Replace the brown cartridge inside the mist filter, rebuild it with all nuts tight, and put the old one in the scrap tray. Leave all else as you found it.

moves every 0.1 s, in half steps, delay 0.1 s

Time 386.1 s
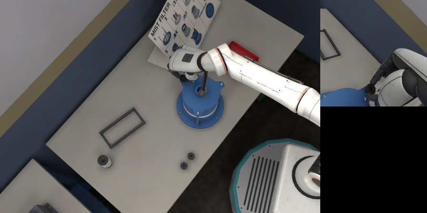C571 R492811382500600505409498542012t521544676i522589678m510564588r485561580l469559572e601729304

R502496499498454499500
R502498501498452499500
R504498501498452501500
R502498499498456501500
R502498499498462499500
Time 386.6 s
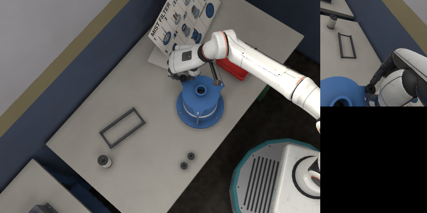C571 R493811382498600504400498500012t521543676i522589678m510564588r485561580l469559572e597732312

R502498499498464499500
R502498501498466499500
R502498501498466499500
R502498499498466499500
R502500499498466499500
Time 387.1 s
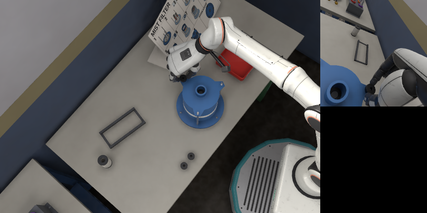C571 R493811382496600504406497466012t522543676i522589678m510564588r485561580l469559572e591736320

R502500499499466498500
R502498499499468498500
R502500499498470499500
R502500499498470499500
R502498499499470498500
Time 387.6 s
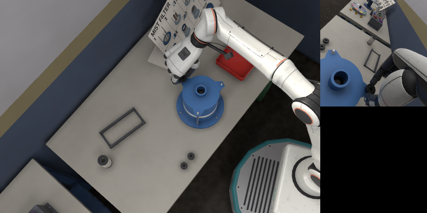C571 R493811382495600502421497439012t522543676i522589678m510564588r485561580l469559572e585742328

R502498499499470498500
R502500499499470498500
R502500499499476498500
R502500499499488498500
hold
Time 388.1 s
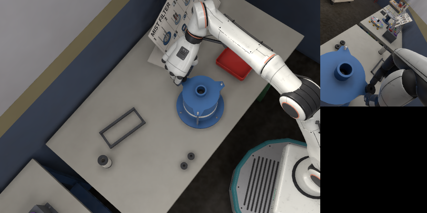C571 R493811383494600501438497421012t522543676i522589678m510564588r485561580l469559572e580748334

hold
R502498499500500500500
R502496499
R501496498
R501496498
hold
R501494498
hold
R502498499
